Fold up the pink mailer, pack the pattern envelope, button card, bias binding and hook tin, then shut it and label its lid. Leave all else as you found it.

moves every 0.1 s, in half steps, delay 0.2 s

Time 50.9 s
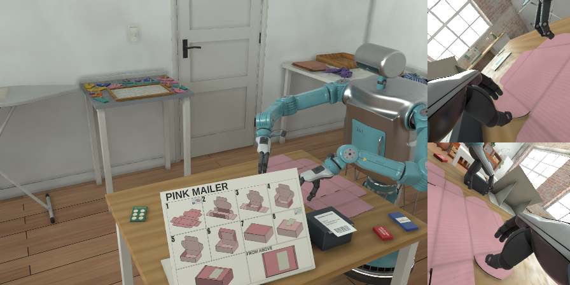C524 R550683604496597476481476405041t515518624i521575625m504575625e588646702 L581683552477597494593524527041t515481624i521425625m504425626e685657548

R462500535 L454498529498504500500 B490508511
R466500528500504500500 L458500525500504500500 B491507510
R469500524 L463500520500504502500 B492506509
R471500524500504502500 L467500520 B494506508
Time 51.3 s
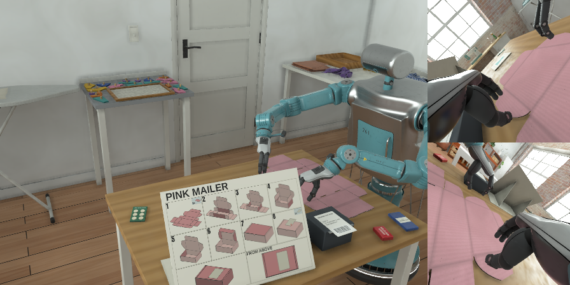C524 R551683603496597476481476405041t515518624i521575625m504575625e592646699 L581683551477597493593524526041t515481624i521425625m504425626e685656551

R475502522 L471500516500502500500 B494505507
R481500515500502500500 L475500512500504500500 B495504506
R485500513500502500500 L481498511 B496503505
R489500509500502500500 L487500509 B497503503
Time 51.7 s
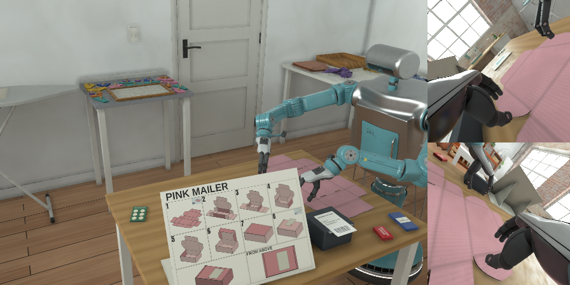C524 R551683603495597476481476405041t515518624i521575625m504575625e595646697 L581683551477597494593524527041t515481624i521425625m504425626e686655553

R494502504 L492500505
R498500502
L498500500
hold
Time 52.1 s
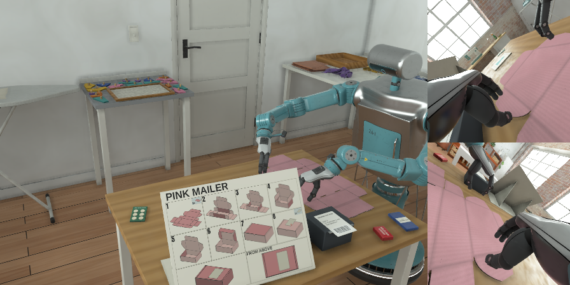C524 R551683603495597476481475405041t515518624i521575625m504575625e596646696 L581683551477597494593524526041t515481624i521425625m504425626e686655554

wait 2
Rt500499501i500502501m500499500
Rt500492502i499510502m500489494
Rt500481501i497517501m501475478
Rt500477499i495525498m502471458
Rt500478498i495518498m501480460
